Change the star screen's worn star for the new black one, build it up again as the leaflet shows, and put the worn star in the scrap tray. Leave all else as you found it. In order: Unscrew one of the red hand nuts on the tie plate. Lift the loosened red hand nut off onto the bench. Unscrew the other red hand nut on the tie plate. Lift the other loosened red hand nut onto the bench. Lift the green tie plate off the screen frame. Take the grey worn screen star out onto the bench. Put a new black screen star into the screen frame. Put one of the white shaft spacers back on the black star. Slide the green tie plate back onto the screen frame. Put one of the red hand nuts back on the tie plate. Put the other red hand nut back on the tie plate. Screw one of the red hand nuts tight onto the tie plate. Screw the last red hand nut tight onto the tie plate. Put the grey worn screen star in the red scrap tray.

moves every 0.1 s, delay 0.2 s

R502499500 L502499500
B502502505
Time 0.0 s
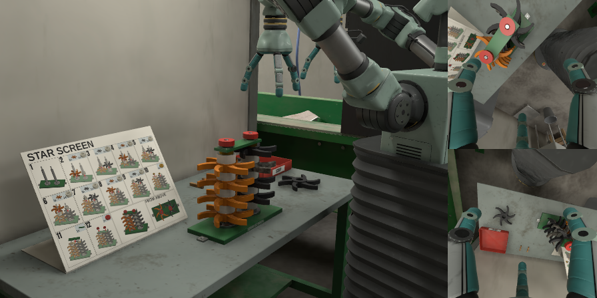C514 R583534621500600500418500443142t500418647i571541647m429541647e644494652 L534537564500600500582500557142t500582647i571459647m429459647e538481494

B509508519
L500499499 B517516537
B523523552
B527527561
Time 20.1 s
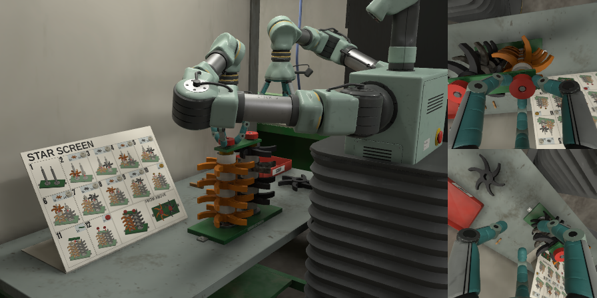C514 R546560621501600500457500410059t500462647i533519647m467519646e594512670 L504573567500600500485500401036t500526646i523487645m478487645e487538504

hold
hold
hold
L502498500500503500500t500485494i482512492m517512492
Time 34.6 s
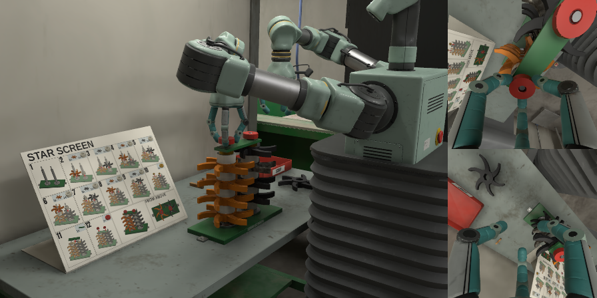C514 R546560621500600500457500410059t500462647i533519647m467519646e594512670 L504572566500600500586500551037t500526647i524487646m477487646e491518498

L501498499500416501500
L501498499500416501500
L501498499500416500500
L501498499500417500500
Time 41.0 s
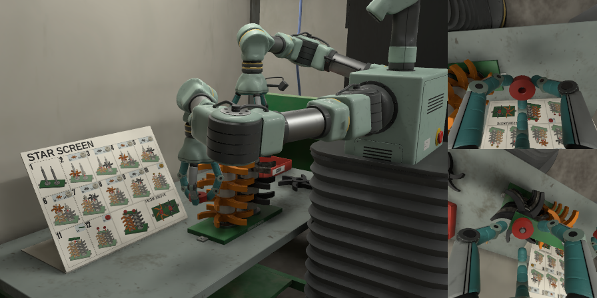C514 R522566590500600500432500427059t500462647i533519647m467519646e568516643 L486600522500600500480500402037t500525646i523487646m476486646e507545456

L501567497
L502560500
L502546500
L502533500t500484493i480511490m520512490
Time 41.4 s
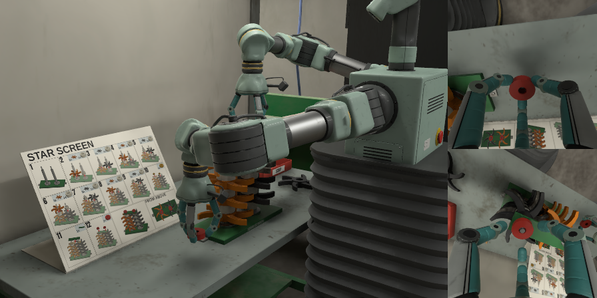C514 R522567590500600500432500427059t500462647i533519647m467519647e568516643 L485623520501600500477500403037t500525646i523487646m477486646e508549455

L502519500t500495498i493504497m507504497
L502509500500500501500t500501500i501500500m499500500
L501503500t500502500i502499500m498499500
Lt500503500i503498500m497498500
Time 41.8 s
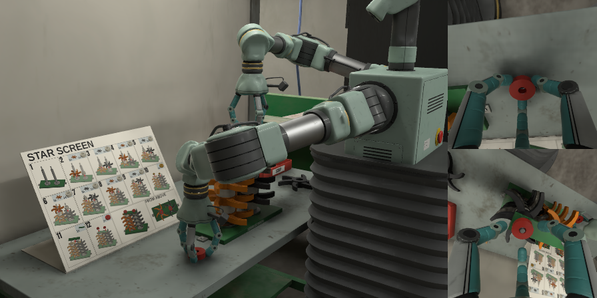C514 R522566590500600500432500427059t500462647i533519647m467519647e568516643 L486634520500600500477500403039t500526646i524487646m476486646e507553456

Lt500504500i503498500m497498500
L501500500t500511500i509495500m491495500
Lt500513501i510494501m490494501
Lt500513501i511493501m490494501
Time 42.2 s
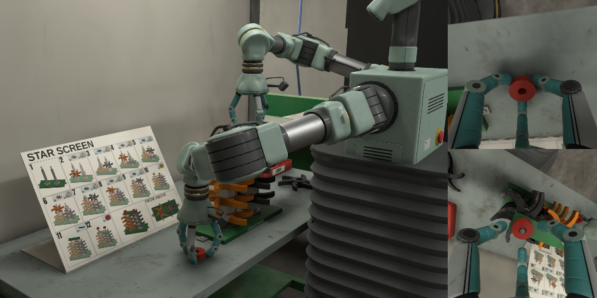C514 R522567590500600500432500427059t500462647i533519647m467519646e568516642 L485634520500600500476500403043t500529646i526486645m474485645e507554456

R502500500500503500500 L501497500t500509501i508494501m492495501
R502503500500514500500 L502485499i506495501
R502508500500526500500t500503500i498499500m502499500 L501470499500503500500t500498500i498501500m502501500
R502513500500529500500t500506498i493496498m507496498 L501450500500514500500t500487498i486509497m514509497
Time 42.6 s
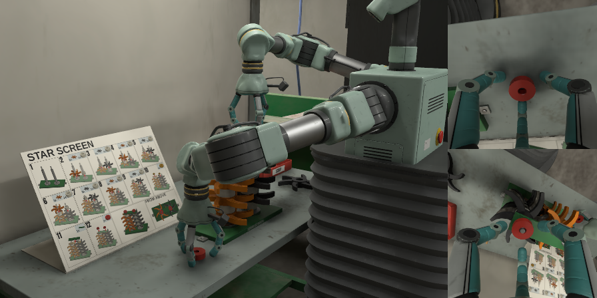C514 R522567590500600500429500429059t500462647i533519647m467519646e568516643 L486634520500600500476500403070t500543647i537478646m463479646e507553456

R502516500500523500500t500503500i497499500m503499500 L501436501500528500500t500487497i484510496m516509496
R502514500500514500500t500510500i492495500m508495500 L501427502500545500500t500503500i504498501m496498501
R502510501t500510501i491495501m509495501 L501424503500558500500t500508501i509495502m491495502
R502506500t500503500i498499500m502499500 L500424508500567500500t500512502i513492503m487492503
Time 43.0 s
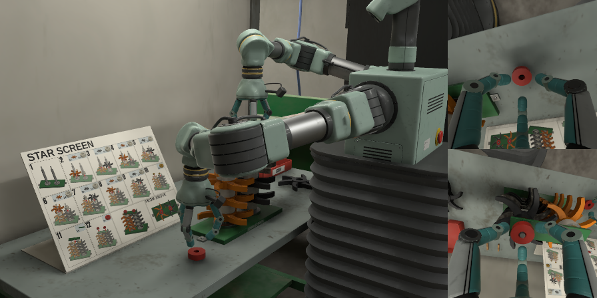C514 R522571590500600500413500450049t500468646i528516646m472516646e567520643 L485617520500600500454500411045t500533645i525486644m475485644e509549454

R502502500500497500500t500506497i491495496m510495496 L500425513500571500500t500503501i505497501m496497501
R502501500500475500500t500513493i481490490m519489490e499500498 L499428519499572500500t500506500i506496500m494496500e482482522
R502500500499451500500t500519491i474486486m527485486 L498429522499572500500t500503500i504498500m496498500
R502499500499431500500i476486487 L497430524499572500500t500507500i506497500m494497500
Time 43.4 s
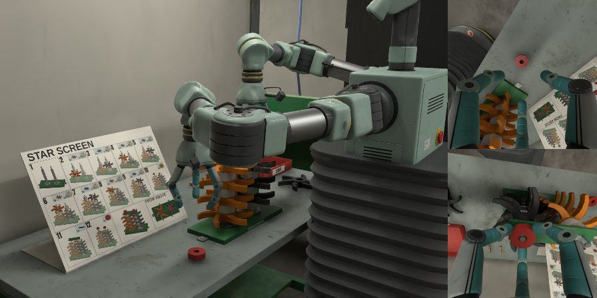C514 R522573589500600500415501447037t500475645i523513645m475513646e566522644 L485594523500600501407500464070t500543647i537478647m463478647e507544457

R501498500499422500500i478486488m527488487 L497432524499569500500t500503500i503498500
R501498500500418500500m527489487 L498440521500560500500t500505500i504498500m496498500
R501498500500417500500 L498452517500548500500
R502499499500416501500i478486488 L500469510500532500500t500502500
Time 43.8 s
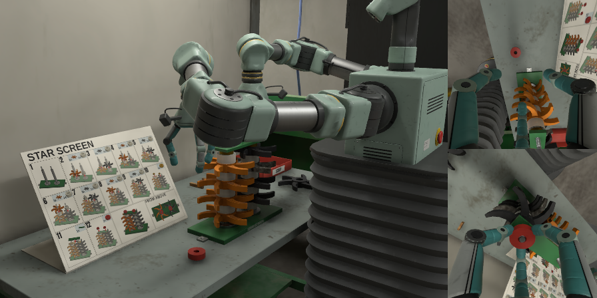C514 R522573590501600500465500406036t500475645i522513645m475511645e567519643 L484575530500600500404500529081t500549647i542476647m458476647e502538464

R502499499499416500500 L500483505
R502499499499416500500
R502499499500417500500
R503499499500417500500m527490487e501495498
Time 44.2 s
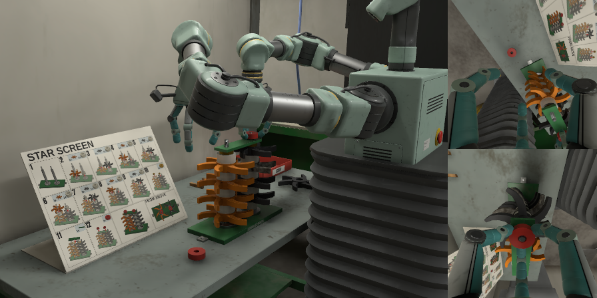C514 R522573590500600500561500421036t500474645i523512645m476512645e568514642 L483565533500600500421500561085t500551647i544475647m456475647e499531469

R503499499500417500500
R503499499500416500500
R504499499500416500500
R504499500500416500500
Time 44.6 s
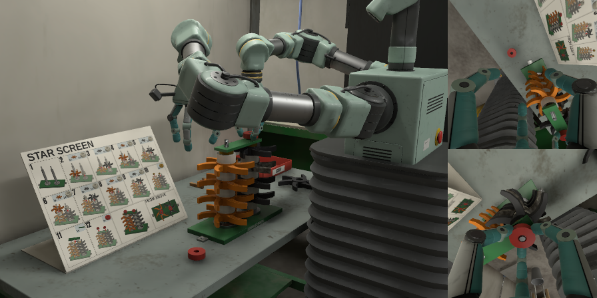C514 R521573590500600500600500498036t500474645i524511645m477512645e569511642 L483565533500600500421500561085t500551647i544475647m456475647e499531469

R504499500500417500500i475489487m525489487
R504499500500417499500
R504499500500417499500
R503499500500416499500
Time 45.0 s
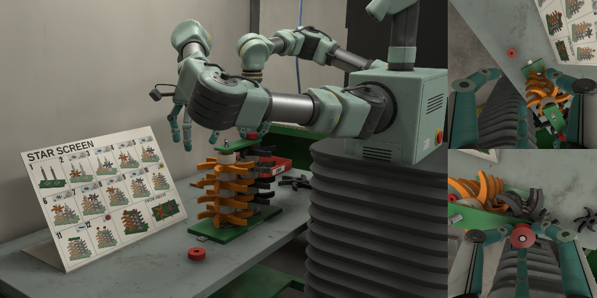C514 R521573589500600500564500577036t500475645i524511645m477513645e570509641 L483565533500600500421500561085t500551647i544475647m456475647e499531469

R503499500499416500500
R503499500499417500500
R503499501500417500500
R503499501500417500500
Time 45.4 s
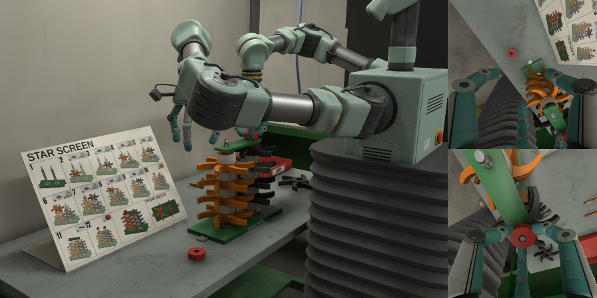C514 R522573589500600500479500598036t500475645i524512645m477513645e570507641 L483565533500600500421500561085t500551647i544475647m456475647e499531469

R503499501500416500500
R503499501500416500500
R503499501500421500500
R502499500500442500500
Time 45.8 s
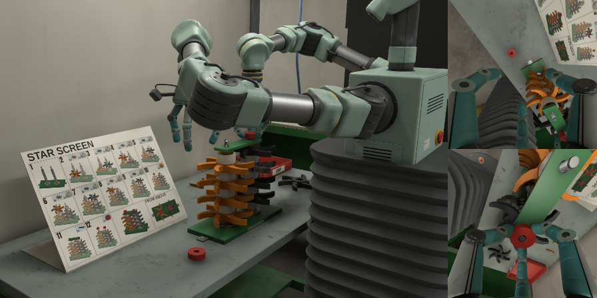C514 R522573589500600500410500545036t500475645i524512645m477513645e571506640 L483565533500600500421500561085t500551647i544475647m456475647e499531469

R502499500500466500500
hold
hold
hold
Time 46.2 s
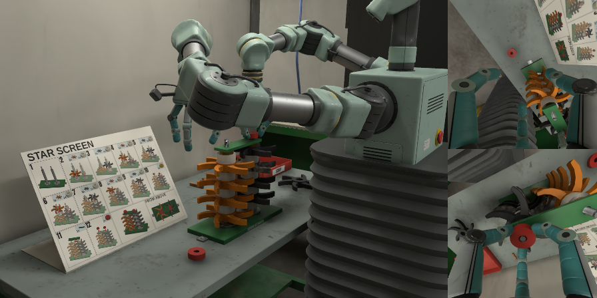C514 R522573589500600500400500497036t500475645i523512645m477513645e571505640 L483565533500600500421500561085t500551647i544475647m456475647e499531469

hold
R502499500500503500500t500513495i480491491m520491491
R502499500500510500500t500504499i493497498m507497498e497505500
R501499501500531500500t500499500i501500500m499500500
R501499501500553500500t500498500i502501500m498501500
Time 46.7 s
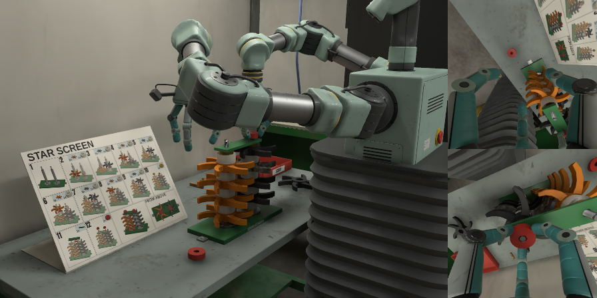C514 R522573589500600500400500496036t500475645i524512645m477513645e571505640 L483565533500600500421500561085t500551647i544475647m456475647e499531469

R501499501500571500500t500497500i502502500m498501500
R501499500500579500500t500496500i502503500m497502500
R501499500500582500500t500494500i503504500m496502500
R502499500500583500500t500495501
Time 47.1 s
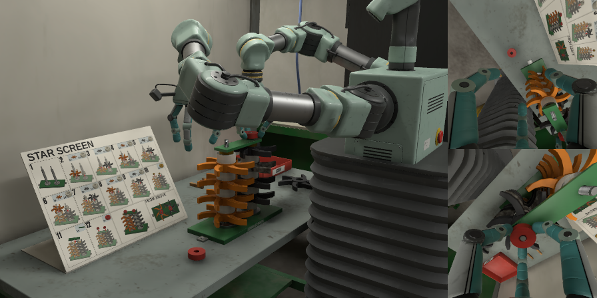C514 R522573589500600500408500539042t500472645i527513646m475515646e571506640 L483565533500600500421500561085t500551647i544475647m456475647e499531469

R502499500500583500500t500496501m497501501
R502499500500583500500i501501501m498501501e497508501
R502499500500583500500
R502499500500583500500
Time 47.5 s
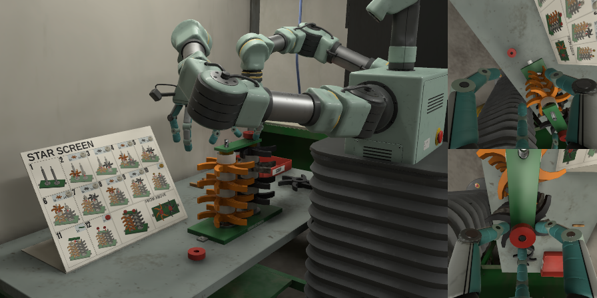C514 R522573589500600500483500599052t500466646i530517646m470517646e570507641 L483565533500600500421500561085t500551647i544475647m456475647e499531469

R502499501500583500500
R502499501500584500500
R502498500500584500500
R502498500500583500500
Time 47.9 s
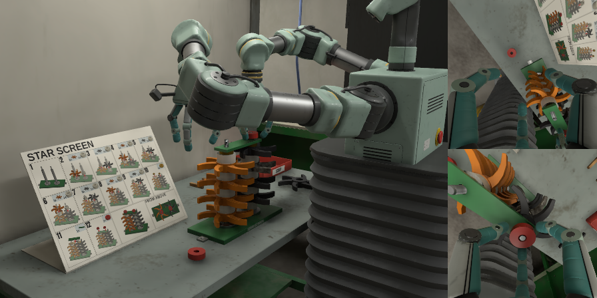C514 R522573589500600500557500582053t500466646i530517647m470517647e570509641 L483565533500600500421500561085t500551647i544475647m456475647e499531469

R502498500500583500500e496509500
R502499500500583499500
R502499500500583500500
R501499500500584500500
